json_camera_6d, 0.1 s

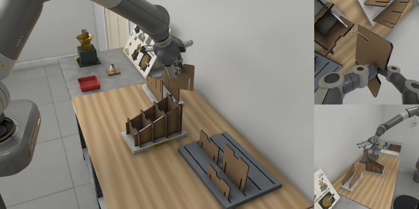R 80 -130 1196, 33 49 81, 23 -87 44, 0, tips 0 6 167, 30 126 155, 0 26 177, -30 126 156. Camera 825, -1 -84 -55
{"arm": {"position": [0.080, -0.130, 1.196], "rotation": [-0.916, -0.037, 0.400, 0.226, -0.871, 0.436], "gripper": 0.000, "thumb": [0.000, 0.006, 0.167], "index": [0.030, 0.126, 0.155], "middle": [0.000, 0.026, 0.177], "ring": [-0.030, 0.126, 0.156]}}

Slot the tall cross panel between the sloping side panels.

{"arm": {"position": [0.070, -0.157, 1.238], "rotation": [-0.964, 0.048, 0.261, 0.079, -0.888, 0.453], "gripper": 0.000, "thumb": [0.000, 0.012, 0.164], "index": [0.030, 0.126, 0.155], "middle": [0.000, 0.010, 0.172], "ring": [-0.030, 0.126, 0.156]}}
